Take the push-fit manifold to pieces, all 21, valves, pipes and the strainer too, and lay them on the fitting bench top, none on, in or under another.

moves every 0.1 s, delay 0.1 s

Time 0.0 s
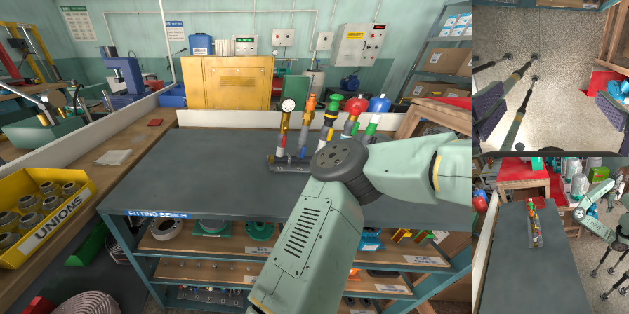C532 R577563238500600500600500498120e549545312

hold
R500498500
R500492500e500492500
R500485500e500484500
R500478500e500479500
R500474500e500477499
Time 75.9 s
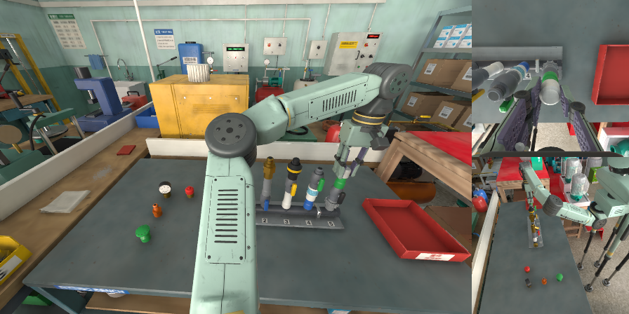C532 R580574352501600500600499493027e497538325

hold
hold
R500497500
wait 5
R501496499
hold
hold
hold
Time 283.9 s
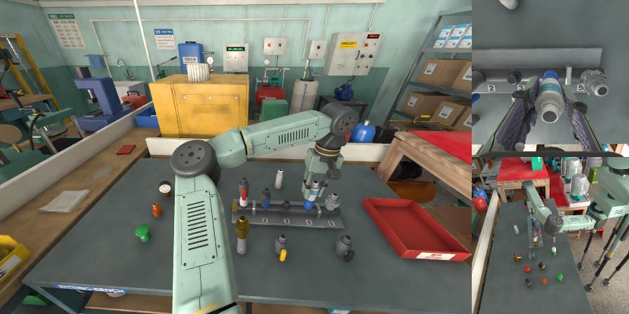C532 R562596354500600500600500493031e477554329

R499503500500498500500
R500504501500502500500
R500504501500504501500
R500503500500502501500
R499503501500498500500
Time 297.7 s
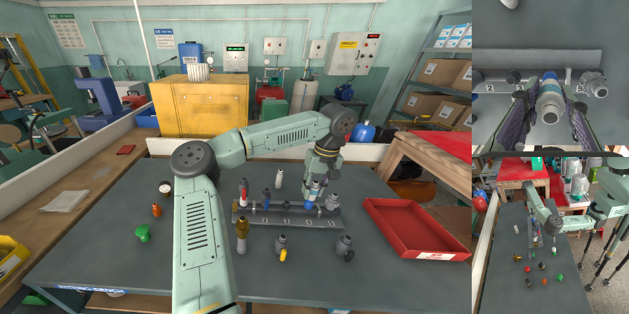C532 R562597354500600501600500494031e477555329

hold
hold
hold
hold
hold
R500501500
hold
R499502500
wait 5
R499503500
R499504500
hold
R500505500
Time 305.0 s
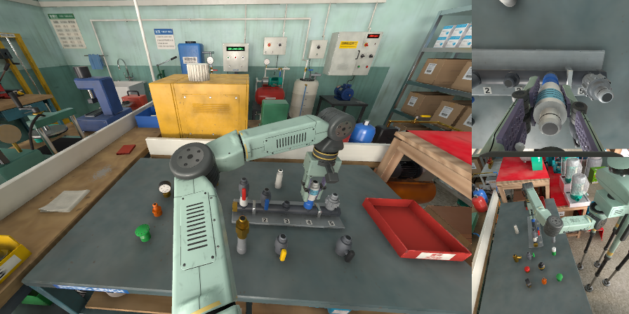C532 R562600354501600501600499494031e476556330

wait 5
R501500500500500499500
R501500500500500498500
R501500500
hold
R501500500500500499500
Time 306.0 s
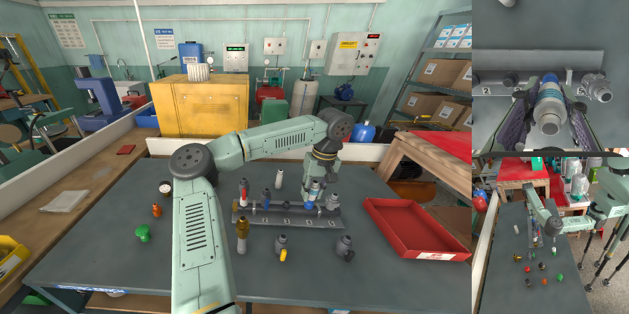C532 R562600354502600500600498494031e476557330

hold
hold
R502500499500500498500
R502500499500500497500
hold
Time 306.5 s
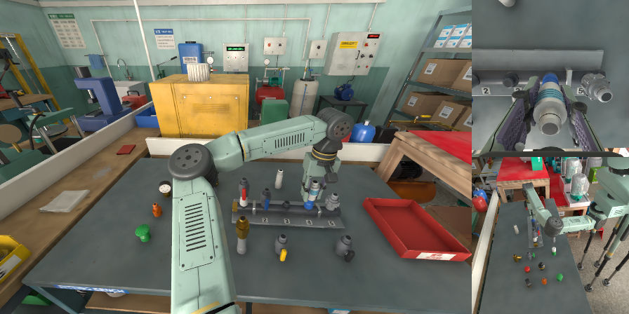C532 R562600354503600501600497495031e475557330

hold
R503500500499500497500
R504500500499500496500
R504500499500500496500
hold
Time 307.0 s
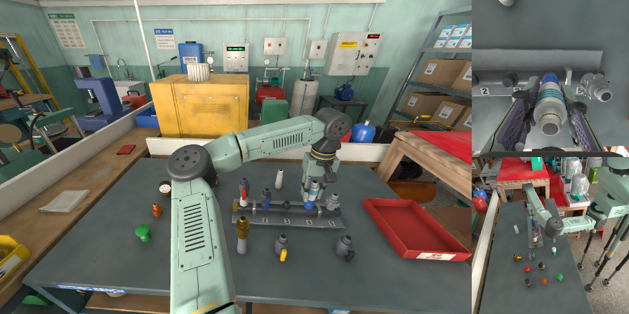C532 R562599354504600500600496495031e475557329

hold
hold
R505500500500500496500
R505500500500500494500
hold
hold
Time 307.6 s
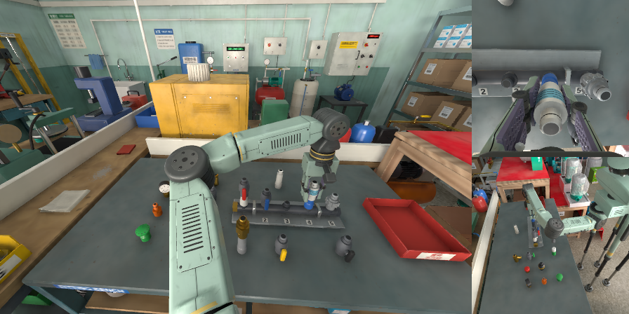C532 R562599354506600500600494495031e473558329

hold
R506500500500500495500
R507500500
R507500500500501495500
hold
hold
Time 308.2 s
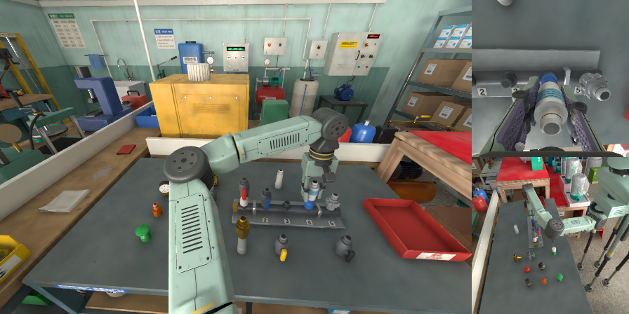C532 R562599354507600500600493495031e473558329

R507500500500500494500
R508500500500500493500
hold
hold
R509499499501500493500
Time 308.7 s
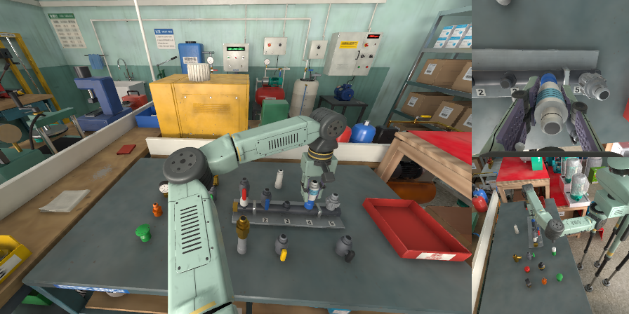C532 R562599354509600499599491495031e472559329

R509499499501500492500
hold
R509500500
R509500500500501494500
hold
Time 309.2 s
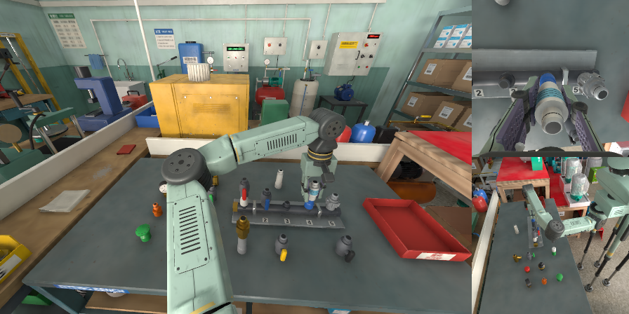C532 R562599354511599500599489495032e472559329

hold
R509500499500500492500
R509500499500500491500
hold
hold
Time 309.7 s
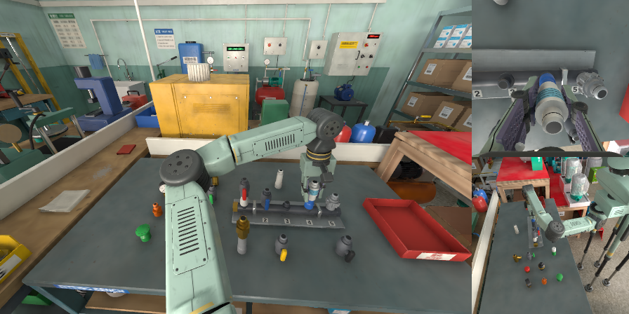C532 R562599354513599500599487495032e471560329

R510499499500501492500
R510499499500501491500
hold
hold
R511499499500500491500
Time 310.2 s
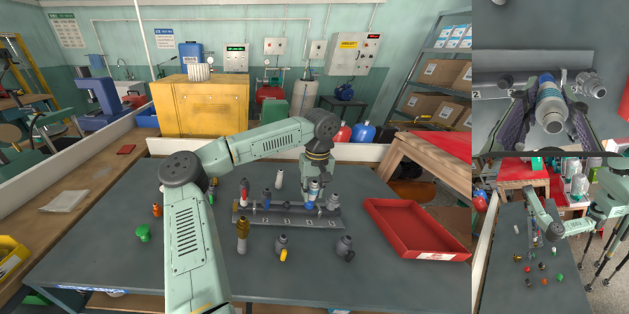C532 R562599354515599500599485495033e470561329

R511500499500500490500
hold
hold
R512500499500501491500
R513500499500501490500
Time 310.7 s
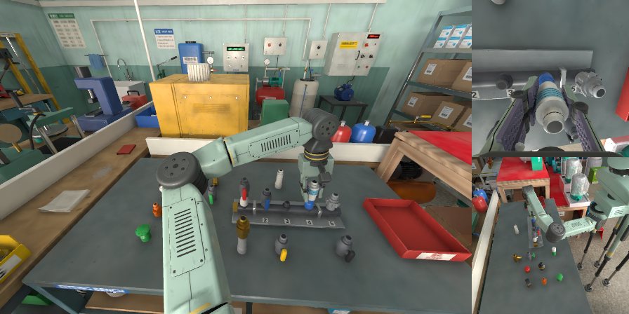C532 R562599354517599500598483495033e469562329

hold
R513500498
R512500498501500491500
hold
R512500499
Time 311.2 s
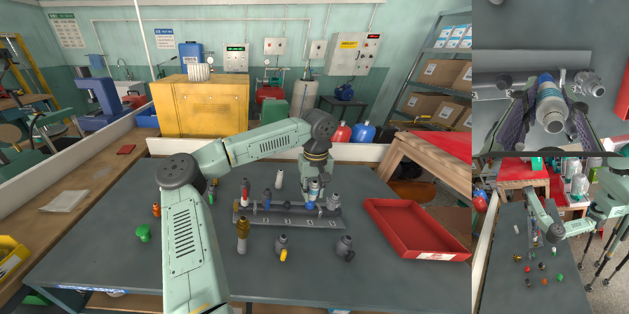C532 R563599354519598500598481495033e468562328

hold
R513500499500501491500
R513500499500501489500
hold
hold
hold
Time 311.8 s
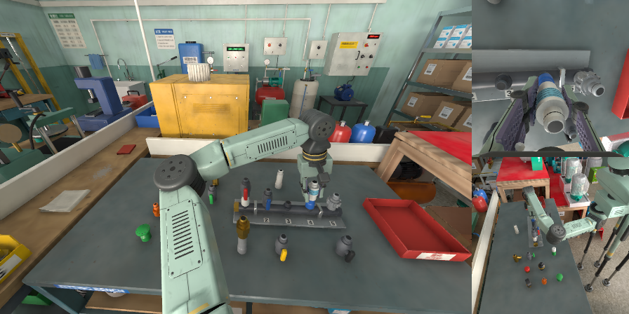C532 R563599354521598500598479495034e467563328

R512499498
hold
hold
hold
hold
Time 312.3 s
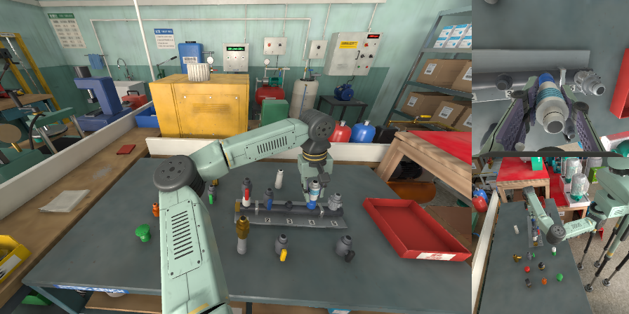C532 R563599354523597500597478495033e467564328

R509499499
hold
R509498499
R510497498
hold
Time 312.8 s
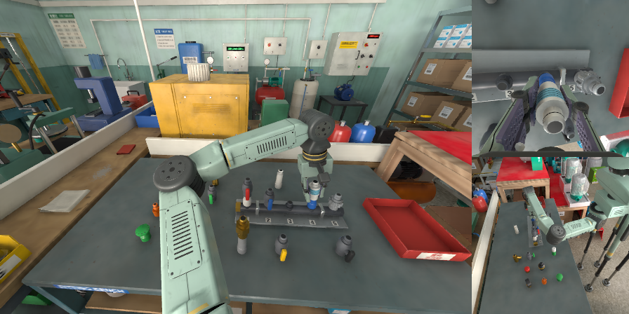C532 R564599354523597500597477495032e467564328

hold
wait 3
R510496499
hold
hold
hold
